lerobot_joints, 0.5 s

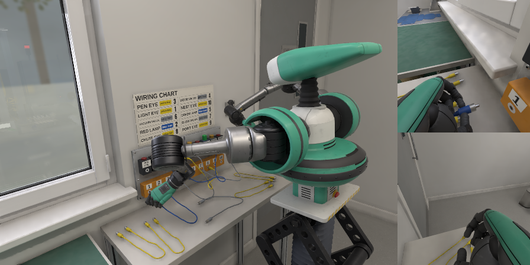R joints 124 24 -124 106 -83 109 25, 448 -198 282, 44 -30 -85, -57 -82 0, 10, tips 17 29 106, 17 65 108, 6 43 74, -10 40 66, -21 39 59. L joints 92 55 -122 104 -144 79 -7, 518 347 80, 54 -2 -84, 4 -100 5, 2, tips 17 -34 106, 18 -57 108, 7 -45 62, -10 -42 56, -22 -42 51. Torso joints 317. Base. Camera -371 810 666, 74 -61 -27, -65 -76 -5
{"right_j1.pos": 124.5, "right_j2.pos": 23.6, "right_j3.pos": -124.2, "right_j4.pos": 105.8, "right_j5.pos": -83.3, "right_j6.pos": 108.8, "right_j7.pos": 24.6, "right_grip.pos": 11, "right_thumb_x.pos": 17.2, "right_thumb_y.pos": 29.0, "right_thumb_z.pos": 106.2, "right_index_x.pos": 17.4, "right_index_y.pos": 65.3, "right_index_z.pos": 107.8, "right_middle_x.pos": 6.3, "right_middle_y.pos": 43.5, "right_middle_z.pos": 74.2, "right_ring_x.pos": -10.0, "right_ring_y.pos": 40.0, "right_ring_z.pos": 66.1, "right_little_x.pos": -20.9, "right_little_y.pos": 39.5, "right_little_z.pos": 59.1, "left_j1.pos": 92.0, "left_j2.pos": 55.2, "left_j3.pos": -122.2, "left_j4.pos": 104.4, "left_j5.pos": -143.8, "left_j6.pos": 79.2, "left_j7.pos": -6.8, "left_grip.pos": 2, "left_thumb_x.pos": 17.2, "left_thumb_y.pos": -33.8, "left_thumb_z.pos": 106.3, "left_index_x.pos": 18.4, "left_index_y.pos": -57.0, "left_index_z.pos": 107.9, "left_middle_x.pos": 6.7, "left_middle_y.pos": -44.9, "left_middle_z.pos": 62.4, "left_ring_x.pos": -10.0, "left_ring_y.pos": -42.4, "left_ring_z.pos": 55.8, "left_little_x.pos": -21.8, "left_little_y.pos": -41.9, "left_little_z.pos": 50.8, "t1.pos": 316.8, "forward.pos": 0.0, "left.pos": 0.0, "turn_left.pos": 0.0}

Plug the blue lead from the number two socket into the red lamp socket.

{"right_j1.pos": 124.5, "right_j2.pos": 23.6, "right_j3.pos": -124.2, "right_j4.pos": 105.9, "right_j5.pos": -83.2, "right_j6.pos": 108.8, "right_j7.pos": 24.6, "right_grip.pos": 11, "right_thumb_x.pos": 17.2, "right_thumb_y.pos": 28.6, "right_thumb_z.pos": 106.5, "right_index_x.pos": 17.1, "right_index_y.pos": 65.7, "right_index_z.pos": 107.7, "right_middle_x.pos": 6.2, "right_middle_y.pos": 43.6, "right_middle_z.pos": 73.7, "right_ring_x.pos": -10.1, "right_ring_y.pos": 40.0, "right_ring_z.pos": 65.7, "right_little_x.pos": -21.4, "right_little_y.pos": 39.5, "right_little_z.pos": 58.7, "left_j1.pos": 97.0, "left_j2.pos": 59.5, "left_j3.pos": -119.5, "left_j4.pos": 111.6, "left_j5.pos": -140.1, "left_j6.pos": 83.7, "left_j7.pos": -10.7, "left_grip.pos": 0, "left_thumb_x.pos": 17.7, "left_thumb_y.pos": -39.8, "left_thumb_z.pos": 103.6, "left_index_x.pos": 20.4, "left_index_y.pos": -49.5, "left_index_z.pos": 103.5, "left_middle_x.pos": 6.7, "left_middle_y.pos": -44.9, "left_middle_z.pos": 62.3, "left_ring_x.pos": -10.2, "left_ring_y.pos": -42.6, "left_ring_z.pos": 55.7, "left_little_x.pos": -21.4, "left_little_y.pos": -41.7, "left_little_z.pos": 51.1, "t1.pos": 316.8, "forward.pos": 0.0, "left.pos": 0.0, "turn_left.pos": 0.0}
